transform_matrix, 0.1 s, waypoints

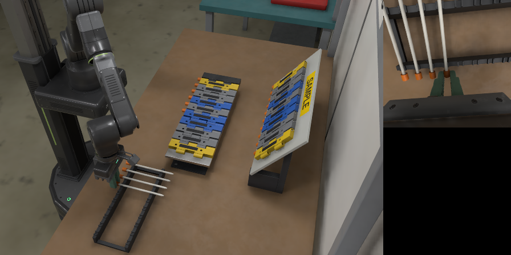R 399 -455 40, 0 1 -100, 0 -100 -1, 12. Base. Camera 862 -1085 1009, -22 67 -70, 95 30 -1
matrix: 1.000 -0.004 -0.003 0.399 -0.004 -1.000 0.006 -0.455 -0.003 -0.006 -1.000 0.040; gripper: 0.012
base: 0.000 0.000 0.000

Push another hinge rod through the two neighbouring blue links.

matrix: 1.000 -0.001 0.002 0.397 -0.001 -1.000 -0.003 -0.448 0.002 0.003 -1.000 0.059; gripper: 0.000
